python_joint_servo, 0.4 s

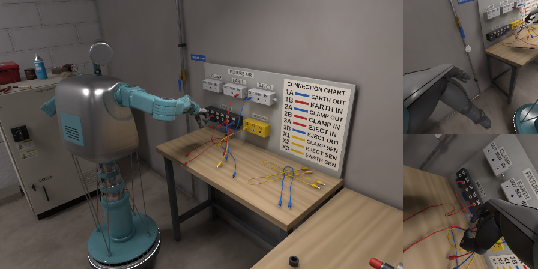R joints 90 111 -100 137 41 -42 36, 373 -451 183, 19 -22 -96, 98 13 16, 12, tips 18 28 107, 18 66 108, 6 43 74. L joints -20 54 49 128 101 -86 1, 307 350 230, -17 -38 -91, -91 42 0, 96, tips 15 12 123, 21 -106 124, 4 -106 125. Torso joints 317. Base. Camera -813 -1308 790, 73 55 -41, 58 -81 -6
right.servo_j([1.578, 1.938, -1.742, 2.386, 0.716, -0.725, 0.637])
right.gripper.move(0.012)
right.move_thumb(0.018, 0.028, 0.107)
right.move_index(0.018, 0.066, 0.108)
right.move_middle(0.006, 0.043, 0.074)
left.servo_j([-0.355, 0.945, 0.848, 2.236, 1.758, -1.509, 0.022])
left.gripper.move(0.096)
left.move_thumb(0.015, 0.012, 0.123)
left.move_index(0.021, -0.106, 0.124)
left.move_middle(0.004, -0.106, 0.125)
torso.move(0.317)
base.move(0.000, 0.000, 0.000)

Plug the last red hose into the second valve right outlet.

right.servo_j([1.475, 2.045, -1.813, 2.359, 0.680, -0.388, 0.327])
left.servo_j([-0.354, 0.947, 0.856, 2.239, 1.763, -1.513, 0.027])
torso.move(0.315)
